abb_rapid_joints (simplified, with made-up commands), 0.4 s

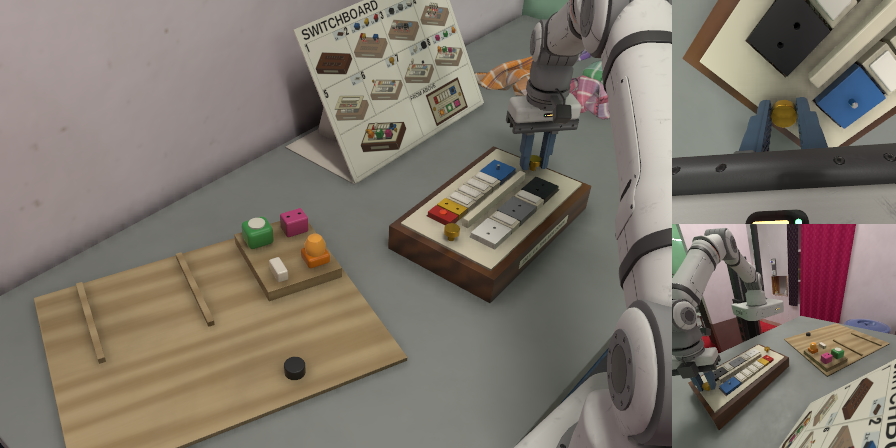R joints 46 62 63 0 55 -12, 538 -504 75, -1 0 -100, 57 82 0, 24. Torso joints 554. Base. Camera -36 465 788, 59 -51 -62, -66 -75 -1
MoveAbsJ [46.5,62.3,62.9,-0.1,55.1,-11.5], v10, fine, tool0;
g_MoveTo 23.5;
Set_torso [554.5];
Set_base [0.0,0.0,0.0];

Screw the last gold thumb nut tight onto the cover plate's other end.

MoveAbsJ [46.5,62.2,63.0,0.2,54.8,38.2], v10, fine, tool0;
g_MoveTo 10.5;
Set_base [-0.2,0.0,0.0];
